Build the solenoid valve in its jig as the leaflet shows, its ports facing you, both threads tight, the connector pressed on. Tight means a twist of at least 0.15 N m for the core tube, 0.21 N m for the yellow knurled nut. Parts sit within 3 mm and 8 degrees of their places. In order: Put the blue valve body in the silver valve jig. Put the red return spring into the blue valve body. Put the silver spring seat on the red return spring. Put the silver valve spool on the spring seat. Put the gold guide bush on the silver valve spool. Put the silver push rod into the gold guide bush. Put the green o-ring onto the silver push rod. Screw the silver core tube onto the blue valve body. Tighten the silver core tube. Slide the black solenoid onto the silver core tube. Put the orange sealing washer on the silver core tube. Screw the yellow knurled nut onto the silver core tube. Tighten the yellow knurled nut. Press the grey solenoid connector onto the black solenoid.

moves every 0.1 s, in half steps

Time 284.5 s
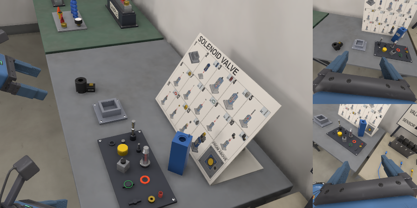C539 R477626326558561554581461457094e375595252 L430625421572558539543508410094e331593342

hold
B502503500
B507510501
B513521503
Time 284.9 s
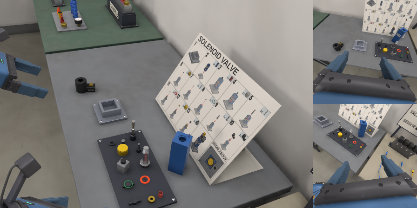C539 R477625328558561554582461457094e376595254 L430624424572558539543508410094e331593345

L502504508 B519531504
B525539505
B530546506
B532551507
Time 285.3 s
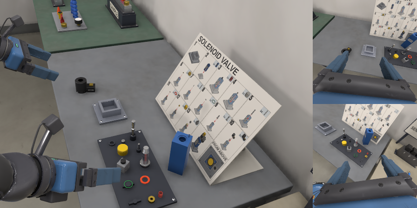C539 R481626353557561555582461459094e380595274 L432625448571558540545508411094e334593363

B533553507
B534553507
B533551507
B530547506
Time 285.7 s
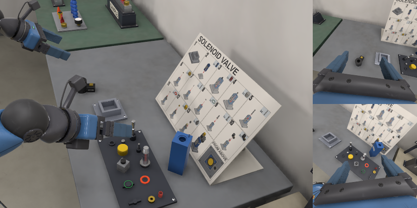C539 R484626383556561556583461461094e385595301 L433625477570558542546508412094e337593390

B527542505
B523535505
B517526504
B510516502
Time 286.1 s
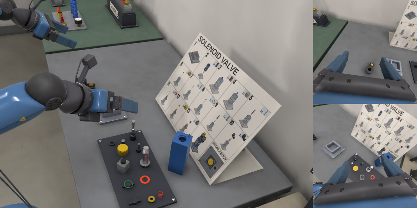C539 R486626402555562556584461462094e388595320 L434626495569558542547507412094e339593408

hold
hold
hold
hold
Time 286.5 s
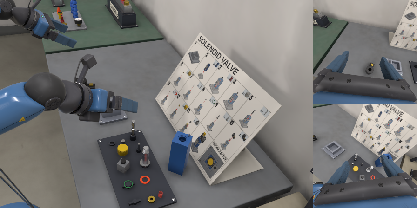C539 R486626400555561557584461462094e388595322 L433625493569558543548508412094e339593410

hold
hold
hold
hold
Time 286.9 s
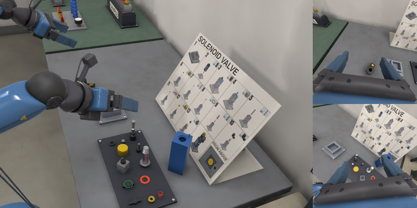C539 R486626402555561557584461462094e388595322 L434626495569558543548507412094e339593410

hold
R501500496498500498487
R514502497489496494500
R526508499475490489500
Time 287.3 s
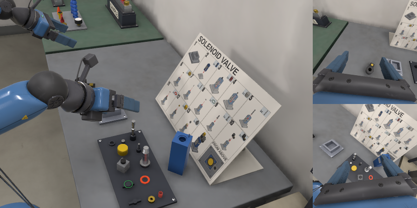C539 R488626401556563554583456466085e389595323 L433625494569558543548508412094e339593410

R544514495458484482500
R560516492445480479500
R567518490436474476500
R571518488430472478500
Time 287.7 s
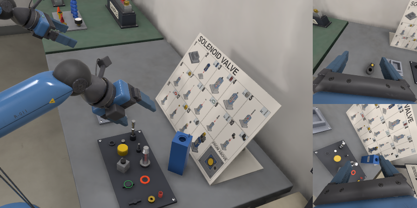C539 R501630399559573534576436505081e400597330 L433625494569558543548508412094e339593410

R573516485429470482500
R571516488430470486500
R571516488430470488500
R571514488429468490500
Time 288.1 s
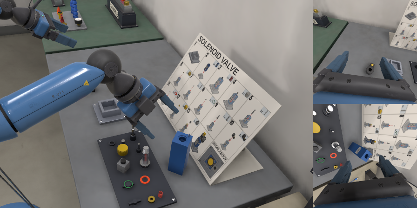C539 R517634396562578507562445555081e416596342 L433625494569558543548508412094e339593410

R571514488428468496500
R569514488428470498500
R563512489433472501500
R553510491442476504500
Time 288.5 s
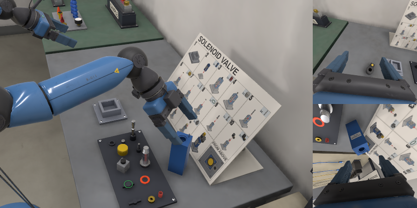C539 R532637393564575481545484588081e430591354 L434625494569558543548508412094e339593410

R539506492458482504500
R524502495474488503500
R512500498
R502500500498500500500
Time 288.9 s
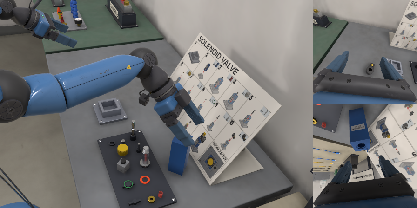C539 R537638393564572473539500592081e437587359 L434625494569558543548508412094e339593410

hold
hold
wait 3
R498518500
R498536498
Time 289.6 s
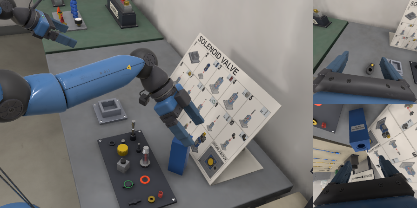C539 R537639393564572473540500592081e437587359 L433625494569558543548508412094e339593410

R500550500
R500558500
R500558500
R500552500
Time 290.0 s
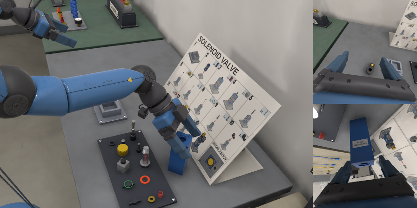C539 R537651392564572473540500592081e439585361 L433625494569558543548508412094e339593410

R498540500
R498528500
R500520500
R500518500
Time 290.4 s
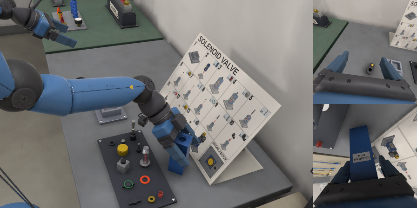C539 R537659392564572473539500592081e442583363 L433625494569558543548508412094e339593410

R500510500
hold
hold
R498500500500500500460
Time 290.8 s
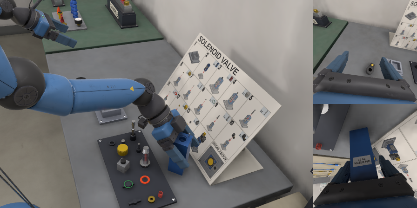C539 R537660393564572473539500592081e443583364 L434625494569558543548508412094e339593410

R500500500500500500460
R500500500500500500460
R500500500500500500460
R500500500500500500460
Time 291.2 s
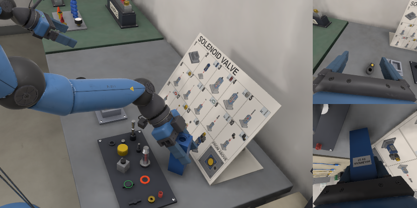C539 R537660393564572473539500592050e443583364 L433625494569558543548508412094e339593410

R500500498500500500490
R500500498500500500490
R500500500500500500490
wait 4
R500486500
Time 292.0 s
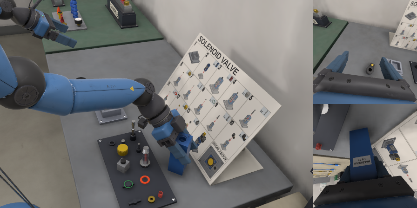C539 R537660393564572473539500592050e443583364 L434625494569558543548508412094e339593410

R500470500500496500500
R500446508500482500500
R498424519502468498500
R483406526502458498500
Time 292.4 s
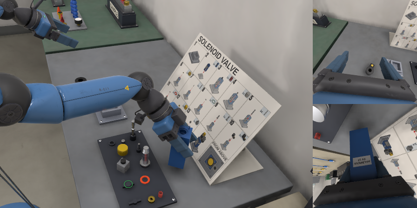C539 R536651394566573484524500597050e436588358 L434625494569558543547508412094e339593410

R473404536500450498500
R465416548501448496500
R460432555501448496500
R454444563502446498500
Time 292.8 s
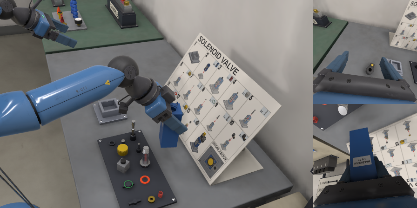C539 R527638404568573510485500599050e425593349 L434625494569558543548508412094e339593410

R448452566502446498500
R444460566502448498500
R440464567502448498500
R438468568502446498500
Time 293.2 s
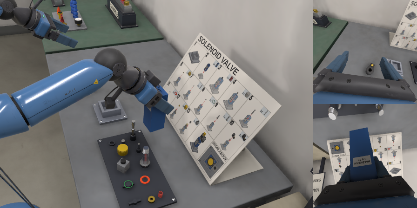C539 R515633418558573536448500585050e419595346 L434625494569558543548508412094e339593410

R438474568502446498500
R438478568502448498500
R436484566502448498500
R434488565502446500500
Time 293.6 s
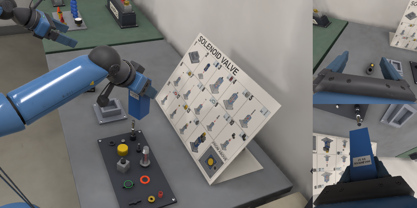C539 R501633433540572556419500558050e418595346 L434625495569558543548508412094e339593410

R434490565502446500500
R435492562502448498500
R437494560502448498500
R435498560500446500500
